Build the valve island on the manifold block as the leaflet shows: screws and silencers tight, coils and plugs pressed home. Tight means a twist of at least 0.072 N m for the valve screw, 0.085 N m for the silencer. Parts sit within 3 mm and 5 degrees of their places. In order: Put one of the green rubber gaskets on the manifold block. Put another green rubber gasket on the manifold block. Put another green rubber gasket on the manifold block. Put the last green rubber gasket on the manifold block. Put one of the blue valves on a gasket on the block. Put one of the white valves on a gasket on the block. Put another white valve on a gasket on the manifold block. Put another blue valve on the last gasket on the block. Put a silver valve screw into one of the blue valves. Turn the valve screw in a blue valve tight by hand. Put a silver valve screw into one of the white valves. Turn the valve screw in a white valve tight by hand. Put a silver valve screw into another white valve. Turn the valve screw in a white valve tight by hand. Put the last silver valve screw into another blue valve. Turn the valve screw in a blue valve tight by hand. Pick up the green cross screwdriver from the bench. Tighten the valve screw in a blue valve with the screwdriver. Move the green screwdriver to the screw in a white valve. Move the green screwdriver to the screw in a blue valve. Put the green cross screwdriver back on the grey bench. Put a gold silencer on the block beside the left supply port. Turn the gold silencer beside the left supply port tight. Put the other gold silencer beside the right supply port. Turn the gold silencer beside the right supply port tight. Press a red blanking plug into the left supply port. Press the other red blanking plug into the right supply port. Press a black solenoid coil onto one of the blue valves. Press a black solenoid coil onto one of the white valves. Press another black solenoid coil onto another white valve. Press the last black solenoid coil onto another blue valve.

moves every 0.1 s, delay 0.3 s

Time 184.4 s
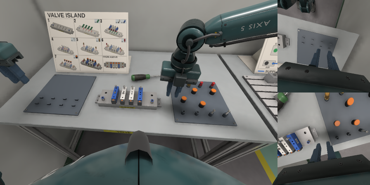C548 R536585323499600501600501491019e599504293 L399572326500600500400500507024e370532258 E500548

R550506490500460500500e538530462
R544511491500458500500e529528466
R534515492500456499500e520526474
R522517495500459499500
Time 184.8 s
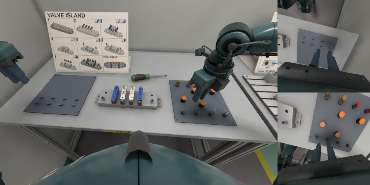C548 R559586318500600501587500550019e619513278 L399572326500600500400500507024e370532258 E500548

R512516498500466499500
R505510500500480500500
R501503500500493500500
hold
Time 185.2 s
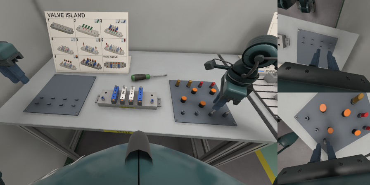C548 R574592315500600501541499591019e629524266 L399572326500600500400500507024e370532258 E500548

hold
R500505500
R499509499
R499510499
